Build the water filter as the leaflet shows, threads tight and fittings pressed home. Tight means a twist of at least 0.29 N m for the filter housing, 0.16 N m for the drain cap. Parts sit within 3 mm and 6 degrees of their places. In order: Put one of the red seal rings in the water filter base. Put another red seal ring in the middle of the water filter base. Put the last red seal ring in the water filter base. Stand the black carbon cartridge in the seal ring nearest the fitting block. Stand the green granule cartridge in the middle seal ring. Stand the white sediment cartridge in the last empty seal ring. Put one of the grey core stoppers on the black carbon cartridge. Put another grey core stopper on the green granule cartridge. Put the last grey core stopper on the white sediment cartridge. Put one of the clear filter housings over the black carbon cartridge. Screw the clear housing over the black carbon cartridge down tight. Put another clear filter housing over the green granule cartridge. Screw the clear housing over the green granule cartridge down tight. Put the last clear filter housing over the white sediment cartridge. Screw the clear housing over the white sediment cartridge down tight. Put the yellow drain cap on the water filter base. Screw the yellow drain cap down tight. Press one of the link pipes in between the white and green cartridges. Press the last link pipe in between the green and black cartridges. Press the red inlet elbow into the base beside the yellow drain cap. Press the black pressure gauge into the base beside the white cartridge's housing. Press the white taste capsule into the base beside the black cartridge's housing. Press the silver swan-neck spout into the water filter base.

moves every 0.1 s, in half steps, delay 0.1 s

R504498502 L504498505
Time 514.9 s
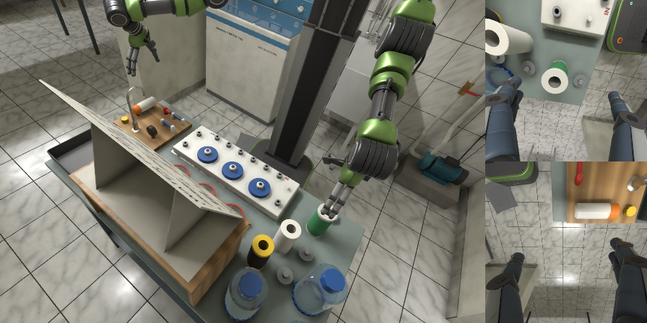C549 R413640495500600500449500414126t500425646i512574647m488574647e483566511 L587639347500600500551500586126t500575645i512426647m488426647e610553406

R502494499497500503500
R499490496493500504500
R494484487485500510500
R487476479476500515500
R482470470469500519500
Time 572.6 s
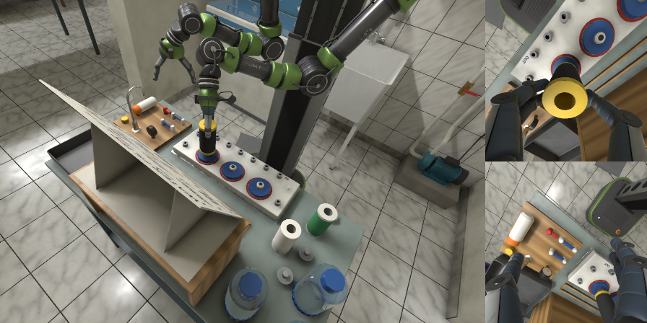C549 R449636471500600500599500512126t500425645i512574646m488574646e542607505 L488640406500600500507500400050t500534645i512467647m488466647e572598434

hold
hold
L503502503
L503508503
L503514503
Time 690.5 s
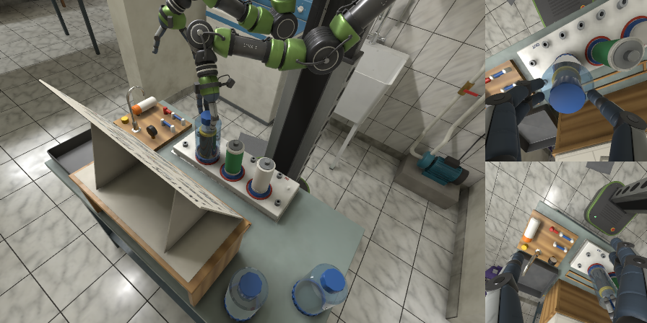C549 R452610473500600500600500501126t500425645i512574646m488574646e548582496 L488629406500600500541500409065t500541645i512459647m488460646e567571423

L503502500499508501500
L503504500499516501500
L503504500499524501500
L503504500499532499500
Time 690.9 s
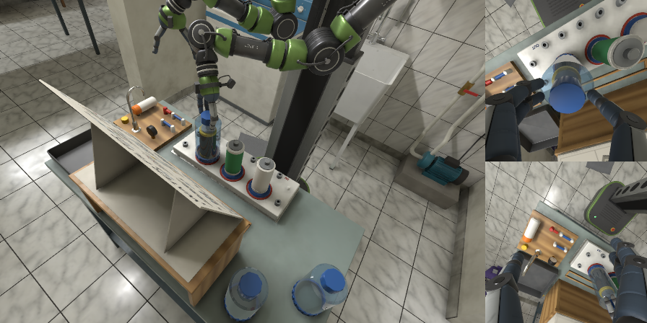C549 R452610473500600500600500501126t500425645i512574646m488574646e548582496 L488629406499600500537501407065t500541645i512459647m488460647e568572423

L503504500499546499500
L503504500499558499500
L503504500499568501500
L503504500499572501500
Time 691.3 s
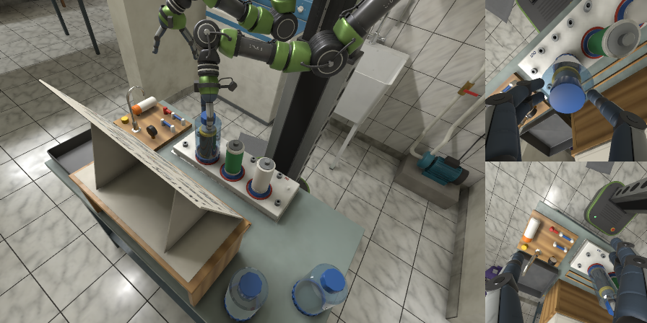C549 R452610473500600500600500501126t500425645i512574646m488574646e548582496 L488629406500600501513501401065t500541645i512459647m488460647e571574423

L503504500499574501500
L503504500499574501500
L501504499499574501500
L501504499499574501500
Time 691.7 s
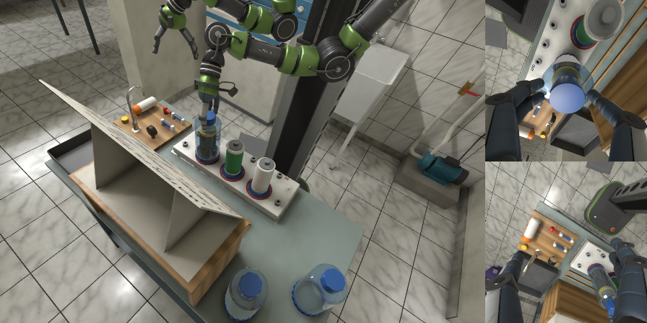C549 R452610473500600500600500501126t500425645i512574646m488574646e548582496 L488629406500600501475501403065t500541645i512459647m488460647e578577423

L501504499499574501500
L501504499499574501500
L501504501499574501500
L501504501499574501500
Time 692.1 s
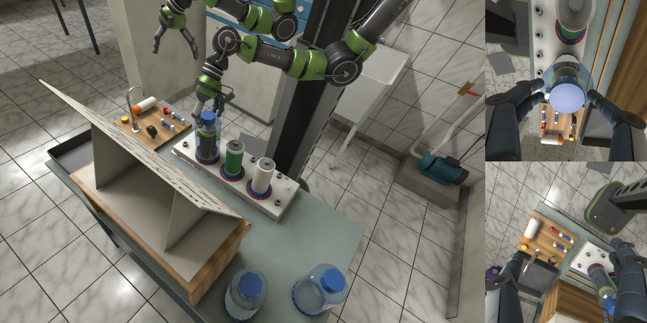C549 R452610473500600500600500501126t500425645i512574646m488574646e548582496 L488629406500600501439501421065t500541645i512459647m488459647e584579422

L501502501499574501500
L500502500500572503500
L500502500500564503500
L500502500500550503500
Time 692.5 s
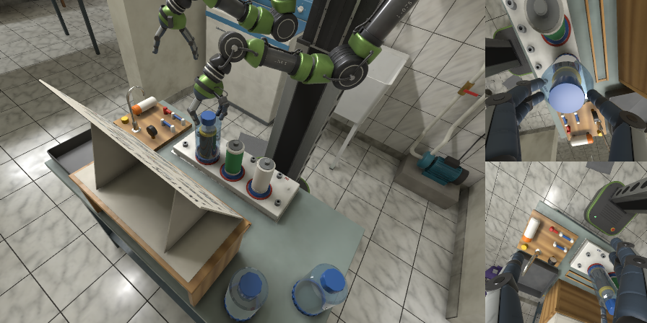C549 R452610473500600500600500501126t500425645i512574646m488574646e548582496 L488629406500600501414501450065t500541645i512459647m488459647e589581421

L500502500499532501500
hold
hold
hold
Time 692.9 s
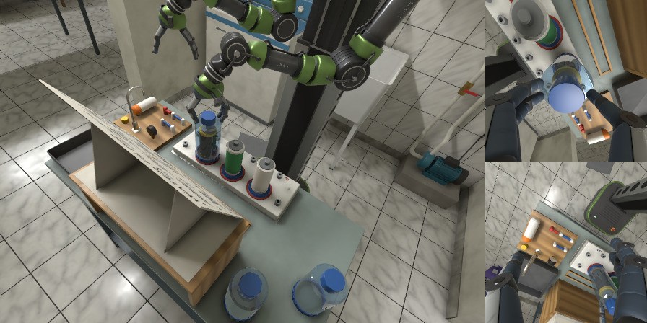C549 R452610473500600500600500501126t500425645i512574646m488574646e548582496 L488629406501600500406501466065t500540645i512458647m488459647e590581420

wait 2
L501498501t500486498i500513498m500513498
L501496501t500492499i500509499m500508499
L501492501500494503500t500498500i500503500m500503500
L501488501500484503500t500501500i500502500m500501500
L501488501500472503500
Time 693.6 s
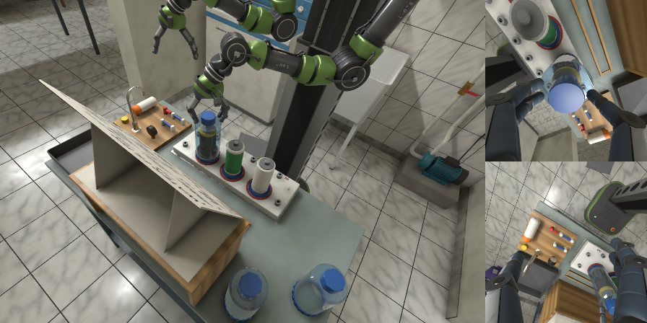C549 R452610473500600500600500501126t500425645i512574646m488574646e548582496 L488629406500600500406501466065t500540645i512458647m488459647e590581420

L501490501500460500500
L503498503500442500500
L501500501500424500500
L501500501500410500500
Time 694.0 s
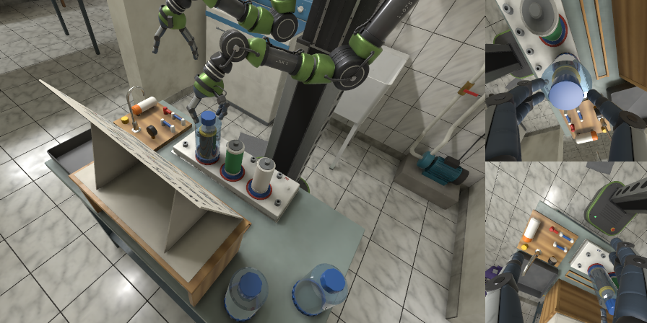C549 R452610473500600500600500501126t500425645i512574646m488574646e548582496 L488628406500600501414500448064t500541645i512460647m488460647e589581421

L503498500500404500500
L503496500500402500500
L503498500497402500500
L500498500497402500500
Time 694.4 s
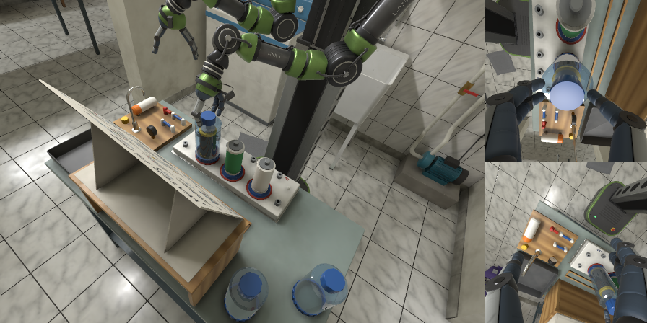C549 R452610473500600500600500501126t500425645i512574646m488574646e548582496 L488628406500600501449501414064t500541645i512460647m488460647e584579422

L501498501499404499500
L501498499500404500500
L503498500500406500500
L503498500499416499500
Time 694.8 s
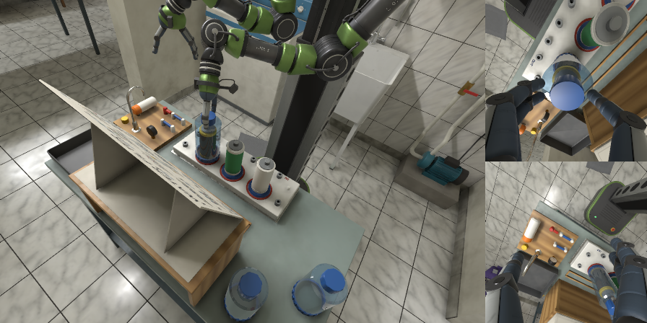C549 R452610473500600500600500501126t500425645i512574646m488574646e548582496 L488628406499600501499501400064t500541645i512460647m488460647e575576423

L503496500499434499500
L503496500499458499500
hold
hold
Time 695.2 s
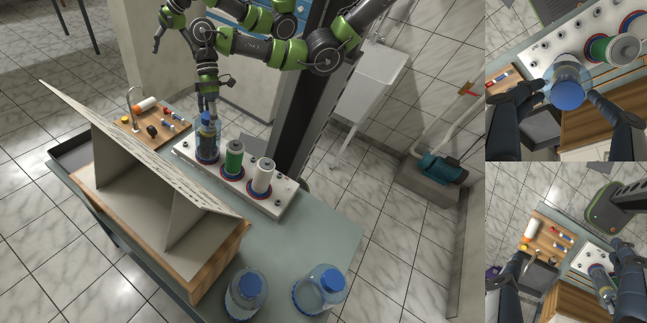C549 R452610473500600500600500501126t500425645i512574646m488574646e548582496 L488628406499600500538500407064t500541645i512460647m488460647e568572423

L503498500
hold
hold
Lt500495500i500505500m500505500
hold
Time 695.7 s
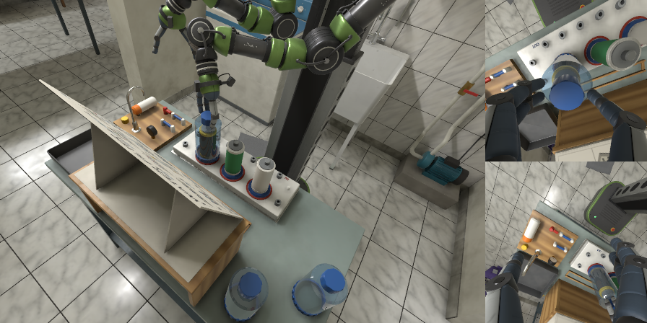C549 R452610473500600500600500501126t500425645i512574646m488574646e548582496 L488627406500600500541500409064t500541645i512460647m488460647e568572423

Lt500495500i500505500m500505500
Lt500495500i500505500m500505500
Lt500495500i500505500m500505500
Lt500495500i500506500m500505500
